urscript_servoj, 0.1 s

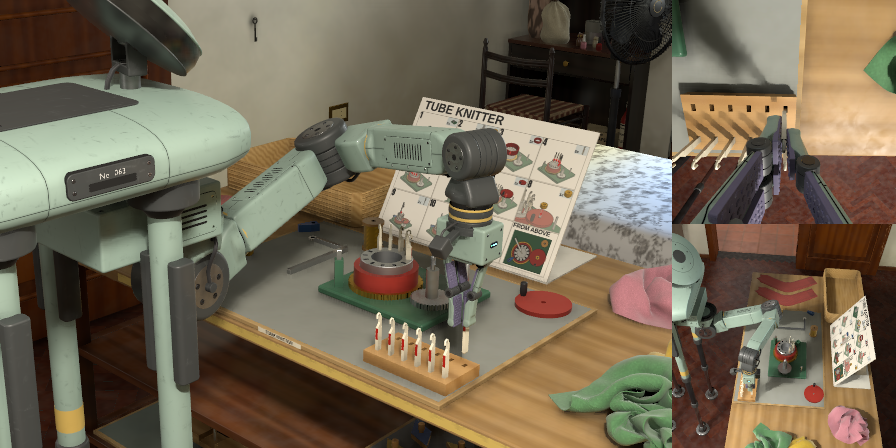R joints -9 108 71 110 66 101 72, 496 -328 117, 0 0 -100, 3 -100 0, 4. Torso joints 580. Base. Camera -648 -1124 763, 69 64 -34, 68 -73 1
servoj([-0.1517, 1.8815, 1.2336, 1.9181, 1.1531, 1.7589, 1.2535])
rq_move(247)
set_torso([0.580])
set_base([0.000, 0.000, 0.0000])

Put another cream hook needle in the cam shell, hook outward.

servoj([-0.2252, 1.9441, 1.1780, 1.8734, 1.0831, 1.8070, 1.1408])
rq_move(255)
